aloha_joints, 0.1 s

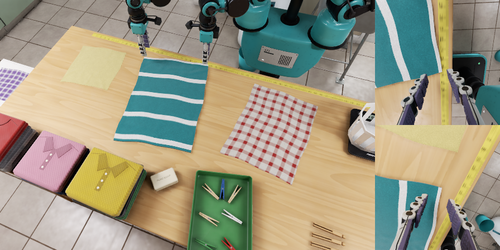R joints 51 32 133 0 90 28, 363 -594 73, 0 0 -100, -98 -18 0, 45. L joints -60 37 130 0 90 -20, 315 -312 72, 0 0 -100, -98 -18 0, 44. Torso joints 188. Camera 1113 -75 905, -45 -20 -87, -35 93 -3
[-1.046, 0.643, 2.264, -0.001, 1.568, -0.346, 0.38, 0.897, 0.566, 2.317, 0.001, 1.570, 0.492, 0.39, 0.188]

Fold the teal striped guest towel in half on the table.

[-1.052, 0.691, 2.329, -0.001, 1.568, -0.341, 0.38, 0.900, 0.619, 2.382, 0.001, 1.570, 0.489, 0.39, 0.188]
